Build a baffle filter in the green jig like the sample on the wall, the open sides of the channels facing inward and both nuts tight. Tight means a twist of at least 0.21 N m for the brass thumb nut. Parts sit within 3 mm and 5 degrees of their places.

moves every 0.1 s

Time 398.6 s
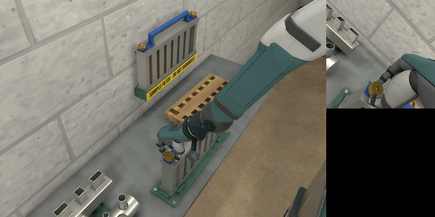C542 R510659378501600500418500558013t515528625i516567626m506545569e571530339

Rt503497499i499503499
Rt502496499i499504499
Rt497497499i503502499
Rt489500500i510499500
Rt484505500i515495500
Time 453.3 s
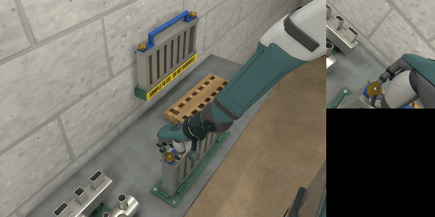C542 R510659379500600500419500558011t515528624i516564625m507545563e571530339

R499499498498503501500
R500499499495509504500
R501499500493513505500t506529489
R501500500492515506500
R501500501492515506500
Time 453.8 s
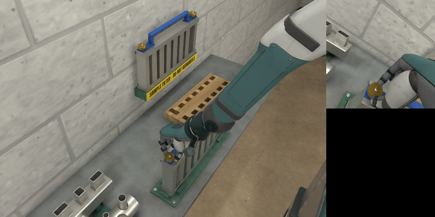C542 R510659379492599491431501572011t511529623i515564625m507545562e571530340

R501500501492515506500
R501500501491515506500
R502500500491516507500t512529489i505472488
R502500500492516507500
R502500500492515506500
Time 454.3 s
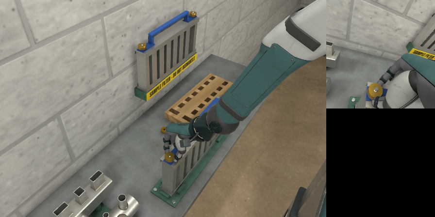C542 R510659379476595480452506588009t507530623i515563625m507545562e571530340

R501500500493512505500
Rt516528489
hold
Rt519528489i505473488
hold
R499500499500500500500
R499500499
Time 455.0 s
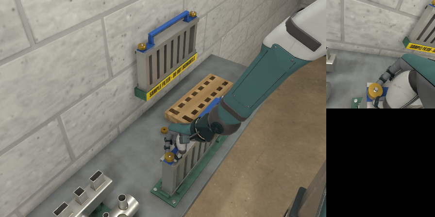C542 R510659379472593478458508590009t507530622i517563625m507545562e571530341

Rt520528489i504472488
hold
Rt513518495i502483494
Rt502503499i501497499
Rt500498500i501502500
Rt501496500i501503500
Rt503491501i501507500m500500502
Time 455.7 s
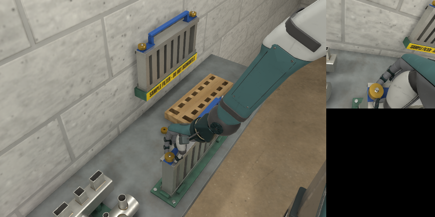C542 R510659378472593478458508590013t505528622i516567625m507545562e571530341

Rt507489501i500511500m500499506
Rt508491501i499508500m500498507
Rt506496501i499503500m499499507
Rt503500501m499500506
hold
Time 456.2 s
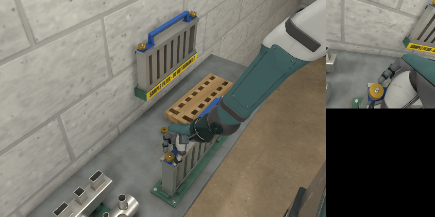C542 R510659378472593478458508590027t514517624i515576625m506543571e571530341

hold
R500500500502497498500
R500500500504493496500t501500500m500500501
R499499500506489495500
R498499499507487495500
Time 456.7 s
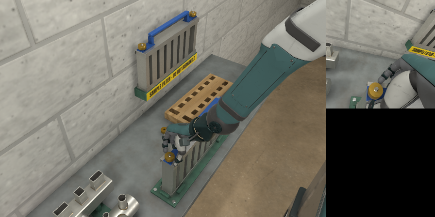C542 R510659379478596481451506587026t515518624i515575625m506543574e571530340

R498499499508486495500
R498499499508486494500
R498499499507487494500
R499500498507487494500
R499500498508486495500
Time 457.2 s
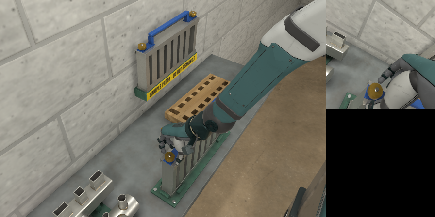C542 R510659379490599489433502574026t515518624i515575625m506543574e571530340

R499500499508486495500
R499500499506488495500
R499500499505490496500
R499499499503494498500
hold
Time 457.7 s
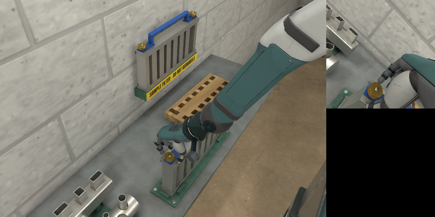C542 R509659379500600500419500558026t515518624i515575625m506543574e571530339

hold
R500500500500500500500
Rt500506500i500495500
Rt500512500i500489500
Rt500512500i500489500
Rt500511500i500488500
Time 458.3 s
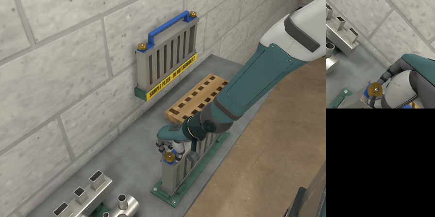C542 R509659378500600501418500558014t515527625i515567626m506543574e571530339

Rt500504499i500495499
Rt502516494i503485494m500500497
Rt503527489i505474489
Rt503529488i504472488m500500497
Rt503530489i503471488m500500497
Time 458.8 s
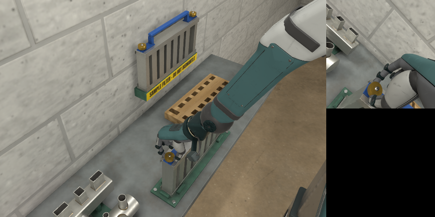C542 R510659379500600500419500558009t515529624i529563625m506543571e571530339

Rm500500497
Rt505529488i491474488m500500497
Rt507529488m500500497
Rt510529488m500500497
hold
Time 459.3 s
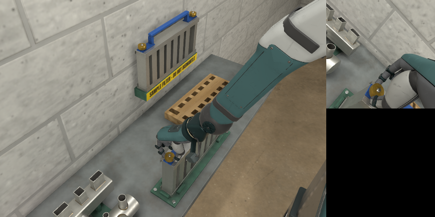C542 R509659378500600500418500558010t512529624i518564625m506543567e570530339

R502499503499501500500i502473488m500500497
R502500504497507502500
R503500504493512505500t511530488i503473489m500501498
R504499504492515506500t512531488i505475490
R504500504492516506500
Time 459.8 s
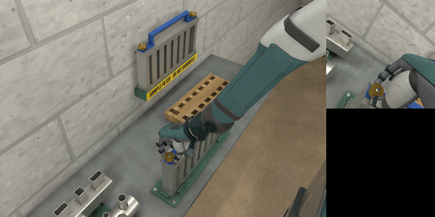C542 R510659378493599492428501570010t512529624i524563625m506544563e571530339

R503500504491516506500i500473488m500501499
R501500502492516506500t512530488i494472487
R501500502492516507500
R505500504492516507500t517531488i503474489
R505500504491516506500
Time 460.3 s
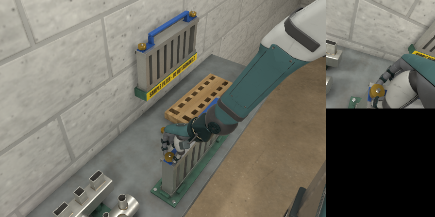C542 R509659378478596481449505586012t509528623i517564625m506545562e571530340

R505501503492515505500
R504500503495510504500t519531487
hold
R503500503t521532487
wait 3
R504500504
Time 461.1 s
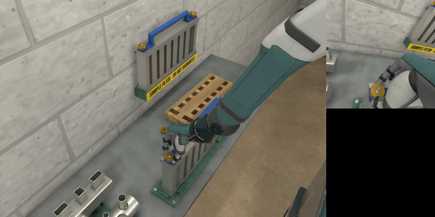C542 R509659378472593478458508590011t509528623i518564625m506545562e571530340

R505500505
hold
hold
R501500500500500500500
hold
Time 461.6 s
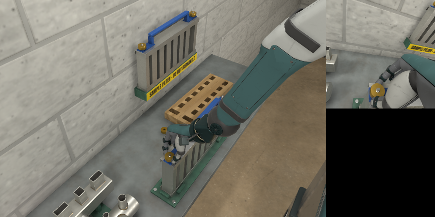C542 R509659378472594479457508590012t509528623i518565625m506545562e571530340

hold
R501500502
hold
Rt511516496i500486496
Rt500501500i500500501
Rt500498500i500502500
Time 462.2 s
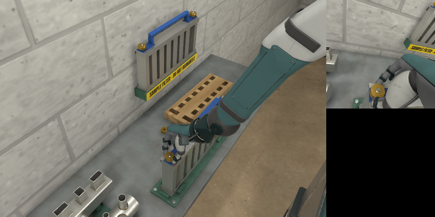C542 R509659378472594479457508590013t508528624i517566626m506545562e571530340

Rt501496500i500504500
Rt504489500i500509499m500499503
Rt506489500i499511499m500499506
Rt505494501i498505500
Rt503500500m500500506
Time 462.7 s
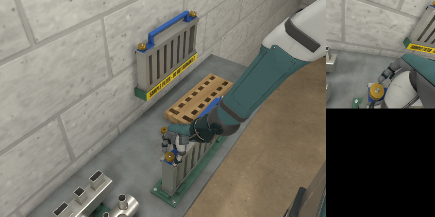C542 R509659378472593479458508590029t514516624i516576625m506544568e571530341

Rm500500506
hold
Rt501501500m500500503
hold
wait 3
R499500499499501500500
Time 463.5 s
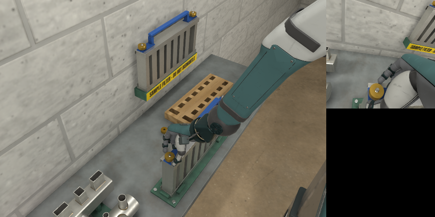C542 R509659378472593478458508590026t515518624i515575625m506544574e571530341

R498500498
R498500498499501500500
hold
hold
R502491501t500498501i500502500
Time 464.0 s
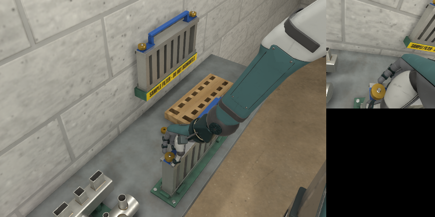C542 R509659378471593477459509591026t515518624i515576625m506544574e571530340

R503483503501500499500
R501481505503497498500t500498500
R496484507505493497500
R489491512508486493500
R484497518511481490500
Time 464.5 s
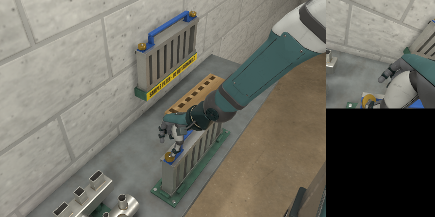C542 R507652382481597483447505584030t515516624i515577625m506544574e575527338

R480502523514476489500
R477507525515475489500
R476517524512480491500
R476527522508487494500
R476536520504493497500
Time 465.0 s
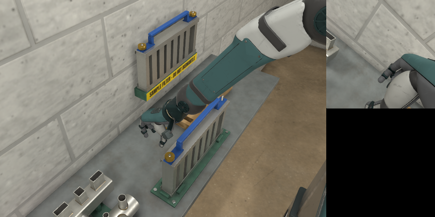C542 R496660395500600499422501562030t515516624i515577625m506544574e565537346

R476540519
R476542518
R476542518
R477542517
R478541516
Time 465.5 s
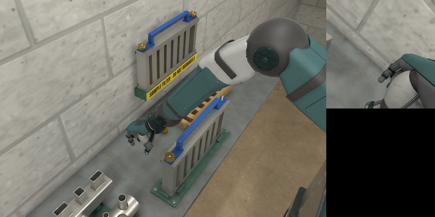C542 R483682405501600499421501561030t515516624i515577625m506544574e552557356

R482536513
R487531509
R493526505
R498522502
R500513500
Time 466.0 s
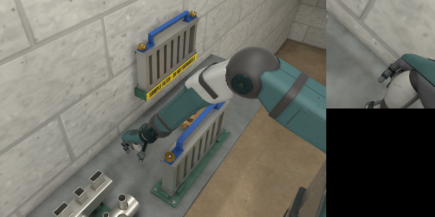C542 R479696408501600499421501561030t515516624i515577625m506544574e546573360

hold
hold
hold
B497500500
B487500500
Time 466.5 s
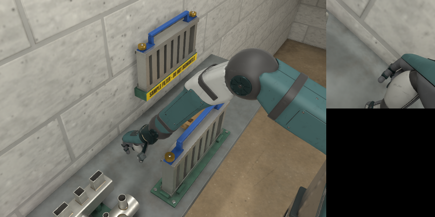C542 R479697408500600500421501561030t515516624i515577625m506544574e546574361

B472500500
B458500500
B447500500
B440500500
B438500500
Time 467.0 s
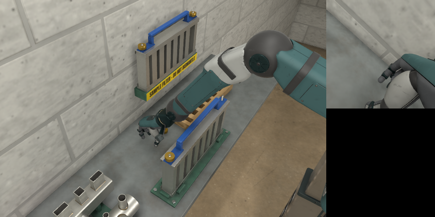C542 R493697429500600500421500561030t515516624i515577625m506544574e559574379

B441500500
B447500500
B456500500
B468500500
B484500500
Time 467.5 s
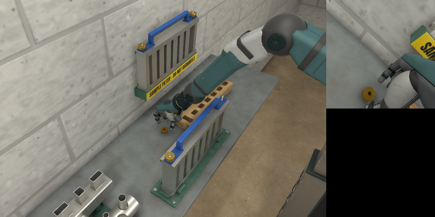C542 R507697448500600499421501561030t515516624i515577625m506544574e574574399

hold
R499500498501500500500
hold
hold
hold
